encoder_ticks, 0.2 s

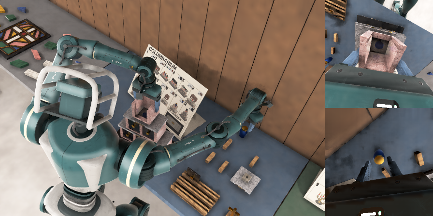R joints 89 41 -88 26 -91 90 -160, 581 -515 84, 0 0 -100, -57 -82 0, 47. L joints 136 -4 -100 86 -43 83 77, 322 -106 291, 0 0 -100, 10 99 0, 88. Torso joints 345. Base. Camera -486 -507 1308, 61 25 -75, 42 -91 4
3056,2517,1048,2346,1009,3068,225,47,3593,2006,909,3024,1557,2997,2919,88,345,0,0,2048

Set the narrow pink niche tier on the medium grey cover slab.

3056,2519,1048,2349,1009,3067,227,47,3593,2004,910,3020,1560,3004,2918,78,346,0,0,2048
